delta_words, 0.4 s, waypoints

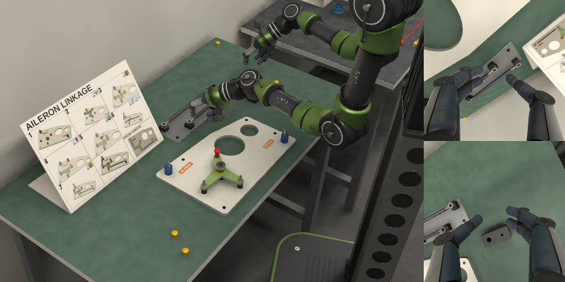R 180 1154 1763, -33 91 23, 82 15 55, 40, tips 0 -29 145, 12 28 147, -12 28 146. L -4 1165 1446, -39 87 31, -92 -35 -16, 39, tips 0 28 145, 12 -27 147, -12 -27 147. Base. Camera 1270, 2 66 75, 100 -2 0

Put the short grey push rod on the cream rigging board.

R near 1 tipright 1 close 1t500500500i500500500m500500500 L down 25 away 105 tipnear 16 cw 31 tipleft 7t500500500i500500500m500500500 B500500500
